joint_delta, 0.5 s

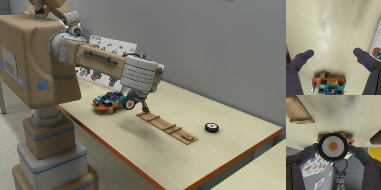R joints 81 84 -98 128 -37 17 -36, 295 -236 106, 13 74 -67, -99 17 0, 52, tips 0 -35 145, 0 34 146. L joints 124 42 -124 135 -58 7 10, 299 237 118, 2 -14 -99, 98 18 0, 82, tips 0 50 146, 0 -49 146. Torso joints 425. Base. Camera -365 -1156 613, 58 72 -38, 78 -62 1

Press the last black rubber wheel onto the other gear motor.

R500501500501500500500485t500534488i500452479 L501500500502500499501501t500500500i500500500 B490430409
